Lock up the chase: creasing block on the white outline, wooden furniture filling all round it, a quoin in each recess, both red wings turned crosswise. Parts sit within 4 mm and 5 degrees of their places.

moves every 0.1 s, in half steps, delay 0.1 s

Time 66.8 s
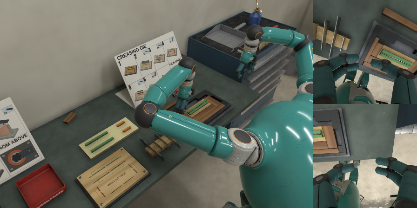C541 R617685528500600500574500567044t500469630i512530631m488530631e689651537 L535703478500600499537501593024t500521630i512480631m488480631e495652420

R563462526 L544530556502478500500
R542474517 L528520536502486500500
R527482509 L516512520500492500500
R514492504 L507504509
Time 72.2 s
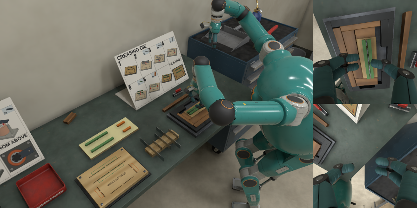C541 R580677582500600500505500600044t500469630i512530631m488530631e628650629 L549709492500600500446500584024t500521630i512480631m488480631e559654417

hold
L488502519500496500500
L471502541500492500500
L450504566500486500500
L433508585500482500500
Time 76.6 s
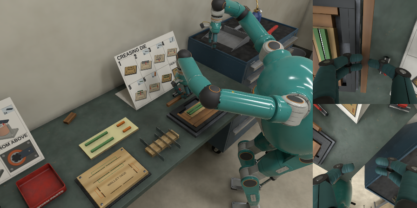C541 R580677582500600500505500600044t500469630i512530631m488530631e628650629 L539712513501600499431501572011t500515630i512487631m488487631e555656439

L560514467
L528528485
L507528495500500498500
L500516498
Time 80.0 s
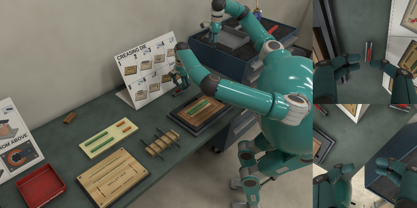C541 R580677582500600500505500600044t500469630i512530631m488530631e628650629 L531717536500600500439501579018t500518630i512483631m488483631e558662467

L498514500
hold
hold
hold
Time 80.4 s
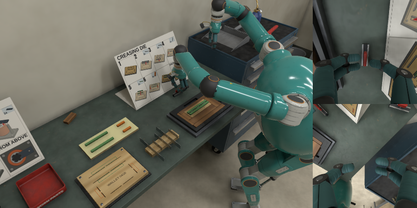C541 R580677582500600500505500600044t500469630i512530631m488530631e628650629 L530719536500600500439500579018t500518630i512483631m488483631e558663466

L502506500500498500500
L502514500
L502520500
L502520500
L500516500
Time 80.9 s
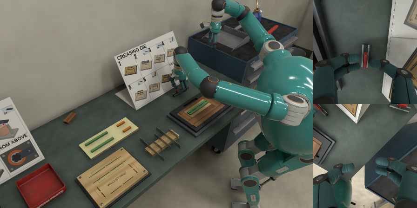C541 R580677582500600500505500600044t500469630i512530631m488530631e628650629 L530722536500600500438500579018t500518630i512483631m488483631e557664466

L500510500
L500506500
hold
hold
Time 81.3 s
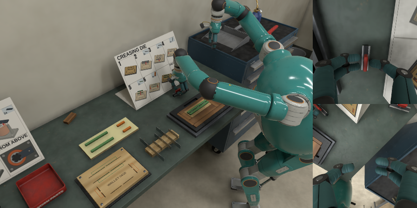C541 R580677582500600500505500600044t500469630i512530631m488530631e628650629 L530724536500600500438500579018t500518630i512483631m488483631e557665466

hold
Lt500495500i500505500m500505500
hold
Lt500495500i500505500m500506500
Lt500496500i500505500m500506500
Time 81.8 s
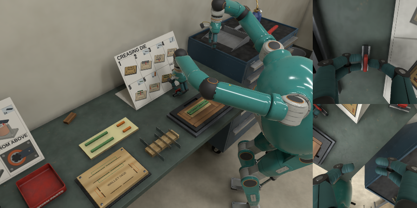C541 R580677582500600500505500600044t500469630i512530631m488530631e628650629 L530724536500600500438500579009t500514630i512487631m488487631e557665466

Li500505500m500506500
Lt500501499i500505499m500503499
Lt500500499i500501500
Lt500494496i500503498m500504497
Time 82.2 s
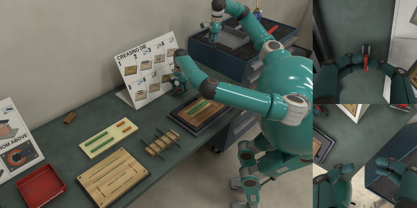C541 R580677582500600500505500600044t500469630i512530631m488530631e628650629 L530724536500600500438500579006t500514630i512491631m488491631e557665466

Lt500489493i500506495m500507495
Lt500487491i500509494m500510494
L500494500t500488493
L500488500i500509495m500510495
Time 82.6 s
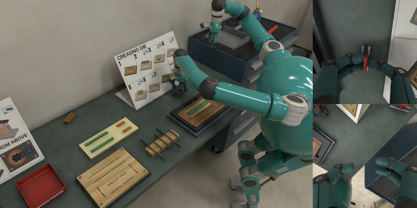C541 R580677582500600500505500600044t500469630i512530631m488530631e628650629 L530724536500600500438500579003t500511629i512491630m488492630e557665466

L502472500500502500500
L508452499500506500500
L525438491500522500500
L549436480500546500500
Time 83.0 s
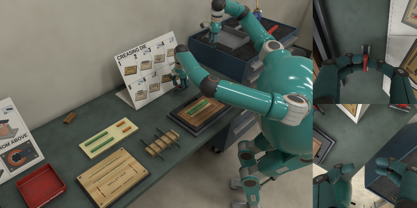C541 R580677582500600500505500600044t500469630i512530631m488530631e628650629 L532717536500600500442500581003t500511629i512491630m488491630e557662466

L568452472500562498500
L578476471500568498500
L580492471500572500500
L578498473500572500500e496492469
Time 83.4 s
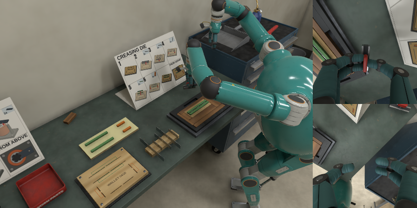C541 R580677582500600500505500600044t500469630i512530631m488530631e628650629 L547708530500600500485500599003t500511629i512491630m488492630e556657457

L578498473498572498500
L578498473498570498500
L578500471500568500500
L578500469500566500500
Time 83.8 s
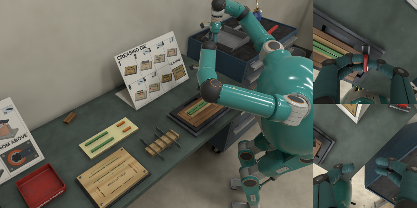C541 R580677582500600500505500600044t500469630i512530631m488530631e628650629 L564708524500600500538500592003t500511629i512491630m488492630e555656450

L574504473498558498500
L561514477498544498500
L542522485498528498500
L519528492500512498500
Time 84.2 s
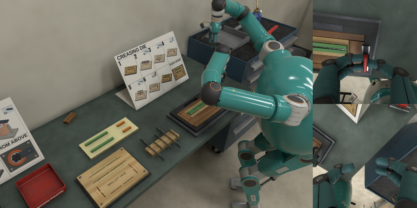C541 R580677582500600500505500600044t500469630i512530631m488530631e628650629 L580711518500600500572500569003t500511629i512491630m488492630e555658448

L504524498
L498514500
hold
hold
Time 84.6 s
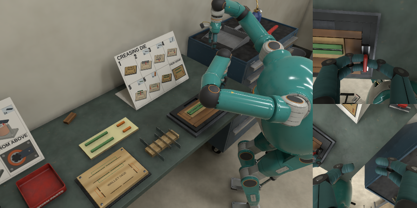C541 R580677582500600500505500600044t500469630i512530631m488530631e628650629 L580715518500600500573500568003t500511629i512491630m488492630e554660447

L500500500
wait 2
L502504498503500506500
L502508496506502513500
L500506496507502511500
L498504496505500505500
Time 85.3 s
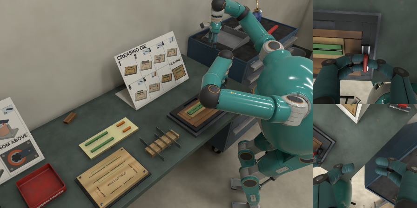C541 R580677582500600500505500600044t500469630i512530631m488530631e628650629 L580716517496600502573501568003t500511629i512491630m488492630e554660447

L498502496504500502500
L500502498504500502500
L502502498
L502504496
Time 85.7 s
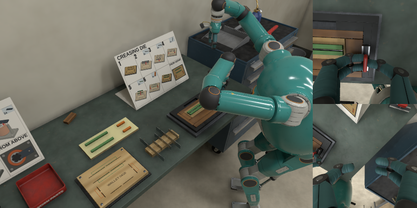C541 R580677582500600500505500600044t500469630i512530631m488530631e628650629 L580716517493600506573501568003t500511629i512491630m488492630e554661445

L500508498495500495500
L498512502491500493500
L498514504491500493500
L498514504493500493500
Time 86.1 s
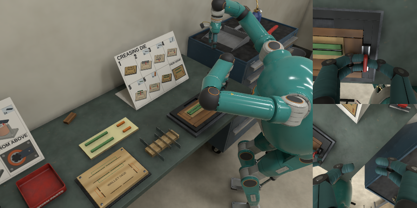C541 R580677582500600500505500600044t500469630i512530631m488530631e628650629 L580719516496600502573502568003t500511629i512491630m488492630e554662447

hold
L500502500498500498500
hold
hold
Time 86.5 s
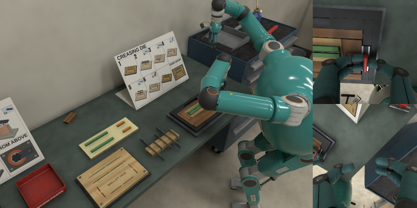C541 R580677582500600500505500600044t500469630i512530631m488530631e628650629 L580720517499600499574501568002t500511629i512491630m488492630e554663447

Rt500505500i500495500m500495500 Lt500492495i500507496m500508496
R498502502500502500500t500513500i500488500m500488500 L500500500t500497499i500503499m500503499
R490510513500512500500i500488500m500488500 L500496500t500501500i500499500m500499500
R479520526500524500500t500499499i500499499m500499499 L500490498t500502500i500498500m500498500
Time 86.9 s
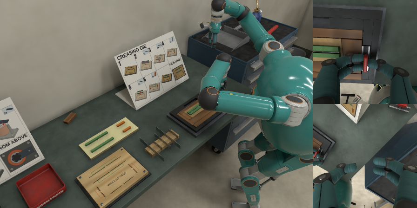C541 R579677583500600500507500600029t500477630i512523631m488523631e628650629 L580720517499600499574501568004t500512630i512491630m488491631e554663447

R465532540500542500500t500499499i500499499m500499499 L497466490t500503499i500497499m500497499
R453542553500558500500t500499500i500496500m500496500 L491442475t500503499i500497499m500497499e504462468
R449546556500566500500t500503500i500495500m500495500 L481438443e506460434
R447544554502570502500t500505500 L469444410500500498500t500501500m500498500
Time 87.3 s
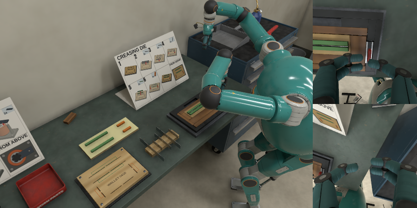C541 R571685592501600499542500591024t500478629i512519631m488519631e629652630 L579711512499600499574501568010t500515629i512488630m488488630e554659444

R449542552502572502500t500501500i500499500m500499500 L461454388i500499501
R449542552500574500500t500503499i500498499m500498499 L460464380500500498500i500499501
R451540554500574500500t500499500i500499500m500499500 L462464381
R451542556502574500500t500502499i500497499m500497499 L462462381m500499500e556488374
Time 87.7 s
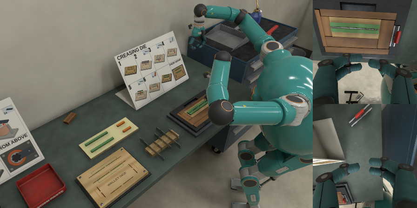C541 R558695606501600499587500549018t500481629i512516630m488516630e626657630 L569700485500600501574500568012t500516629i512486630m488487630e561655411

R449546554502572502500t500502501i500500501m500500501e477512493 L464466379e567486383
R449548552502570502500t500502500i500499500m500499500 L466468381
R449548554502568500500t500501501i500501501m500501501 L462468383
R451552552502560500500i500501500m500501500 L461470388
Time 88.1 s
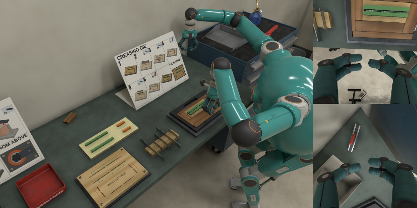C541 R547706618501600500600499497016t500483629i512515631m488515630e620660629 L561693458500600501574500568013t500516629i512486630m488486630e577653387

R465552538502542502500 L467474407
R483552524500524502500 L474478428
R493542511500510500500 L482486451
R498526502 L489494471
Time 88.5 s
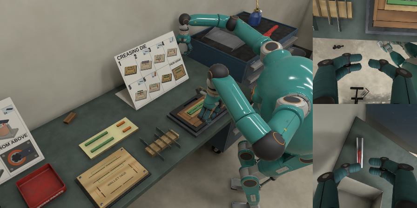C541 R542716624501600499597499475016t500483630i512516631m488516630e616665628 L556688442500600500574500568013t500516629i512486630m488486630e588652378

R500512500 L496498485
hold
R500500500500500502500
hold
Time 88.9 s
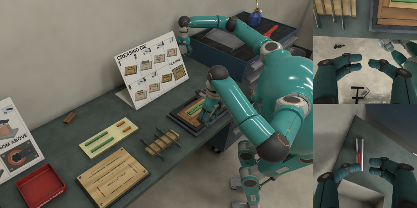C541 R542718624500600500597500475016t500483630i512516631m488516630e616665628 L555688440500600500574500568013t500516629i512486630m488486630e589652377

hold
R493500505503502506500
R487502508505504511500
R489504509505504513500
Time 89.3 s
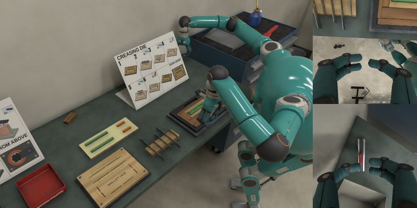C541 R541718625497600501597503474016t500483630i512516631m488516630e617665628 L555688440500600500574500568013t500516629i512486630m488486630e589652377

R493506505504502515500
R498510502
R500514500
R498518500
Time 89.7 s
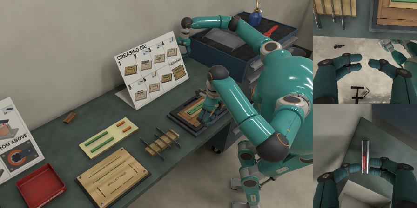C541 R539720626489599504596511473016t500483630i512516631m488516630e620666630 L555688440500600500574500568013t500516629i512486630m488486630e589652377

R498520500
R500518500
R502512500
hold
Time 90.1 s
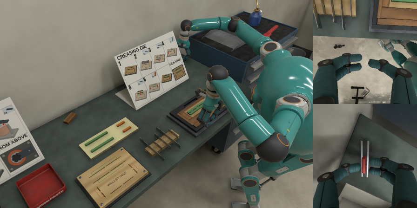C541 R539724625490599504596511473016t500483630i512516631m488516630e620667630 L555688440500600500574500568013t500516629i512486630m488486630e589652377

R500500500
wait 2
Rt500505500i500495500m500495500
hold
Rt500505500i500495500m500495500
Rt500504500i500495500m500495500
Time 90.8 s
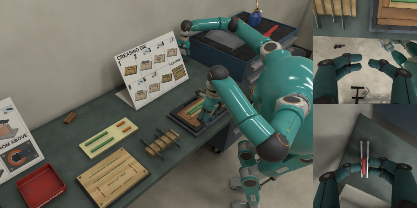C541 R539724625489599504596511473008t500487630i512512631m488512631e620667630 L555688440500600500574500568013t500516629i512486630m488486630e589652377

Rt500499500i500495500m500495500
Ri500500499m500495500
Rt500505496i500497497m500498498
Rt500511493i500494496m500496496
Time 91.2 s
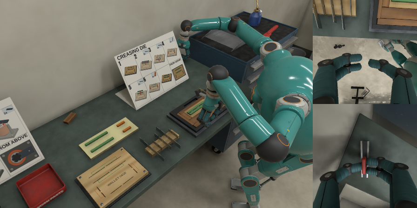C541 R539724626489599504596511473006t500486630i512510631m488508631e620667630 L555688440500600500574500568013t500516629i512486630m488486630e589652377

Rt500514491i500491495m500493494
R500500500t500512493m500492495
R500496498i500490495m500491495
R502492496
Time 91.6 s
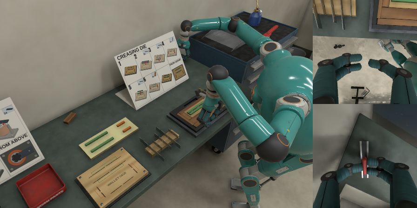C541 R539724625490599504596511473003t500489629i512510630m488509630e620667630 L555688440500600500574500568013t500516629i512486630m488486630e589652377

R507480491
R516468484m500490494
R521452480500496498500
R520434482499490494500
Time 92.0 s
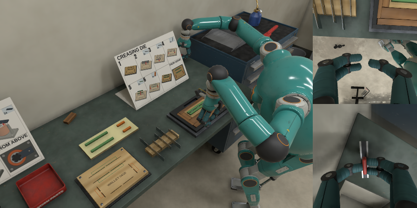C541 R542719623490599504596511473003t500489629i512509630m488509630e622664630 L555688440500600500574500568013t500516629i512486630m488486630e589652377

R530428467499474492500
R551440442499458490500
R570460424499446488500
R576482419499440488500e531482508
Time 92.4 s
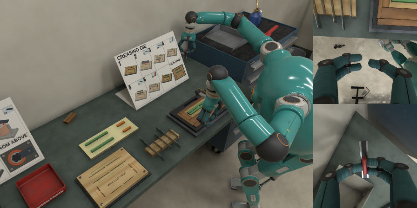C541 R551706613495600502600505497003t500489629i512509630m488509630e626659631 L555688440500600500574500568013t500516629i512486630m488486630e589652377

R576496419499438492500e533484508
R575500416498434496500e528486505
R567500413498432498500 L500498500
R560500407498432498500
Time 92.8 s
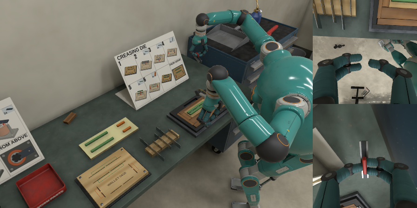C541 R565704597499600501593500538003t500489629i512509630m488509630e631657632 L555688440500600500574500568013t500516629i512486630m488486630e589652377

R542502400498432498500
R519500397498432498500
R495498397498430498500
R474498396498430500500e401514454
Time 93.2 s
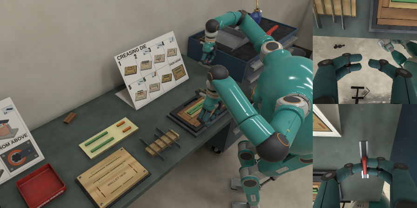C541 R574704574500600501556500583003t500489629i512509630m488509630e620659628 L555688440500600500574500568013t500516629i512486630m488486630e588652377

R460498398498432500500e398510441
R456498402500432500500
R453498404500432500500
R451498403498434500500
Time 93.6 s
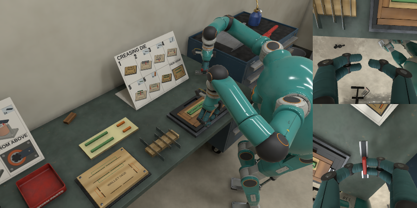C541 R567704554500600500513500599003t500489629i512509630m488509630e603660618 L555688440500600500574500568013t500516629i512486630m488486630e588652377

R452500399498436500500
R452502395500436502500e436486410
R451502393500438502500e445478405
R450502397498444502500e453490406
